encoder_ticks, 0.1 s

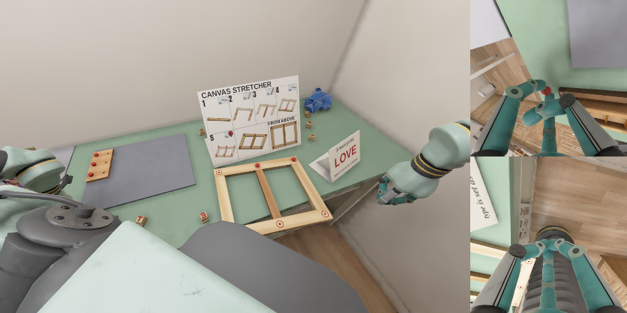R joints 95 45 -100 100 -118 99 -4, 509 -243 956, 1 0 -100, -88 -47 -1, 0, tips 0 -6 146, 4 3 147, -5 2 147. L joints 34 119 -93 120 -124 65 -31, 16 620 880, -38 19 -91, 81 -40 -42, 24, tips 0 -29 102, 12 -7 148, -16 -7 149. Torso joints 387. Base. Head 27 48. Camera 94 37 1420, 59 30 -75, 45 -89 0
3126,2556,905,3182,703,3169,2006,0,0,-6,146,4,3,147,-5,2,147,2431,3397,995,3418,637,2783,1690,24,0,-29,102,12,-7,148,-16,-7,149,387,0,0,2048,2354,2595

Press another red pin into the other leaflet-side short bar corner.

3126,2557,906,3182,703,3169,2006,48,0,23,124,-31,-18,110,32,-18,109,2435,3449,1039,3441,674,2801,1671,9,0,-28,102,9,-6,147,-11,-6,147,387,0,0,2048,2354,2595
